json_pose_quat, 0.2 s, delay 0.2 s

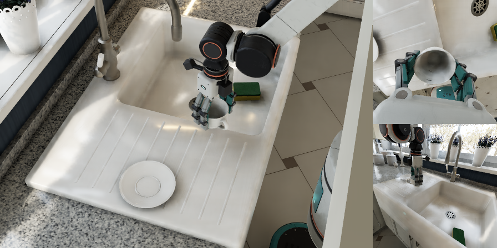R 471 -22 957, 0 1 -100, -49 -87 -1, 83. Camera 240 846 1948, 22 -62 -76, -95 -33 -1
{"arm": {"position": [0.471, -0.022, 0.957], "rotation": [0.006, -0.968, 0.252, 0.001], "gripper": 0.083}}

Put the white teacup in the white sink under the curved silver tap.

{"arm": {"position": [0.494, -0.118, 0.936], "rotation": [0.000, -0.967, 0.256, 0.002], "gripper": 0.073}}
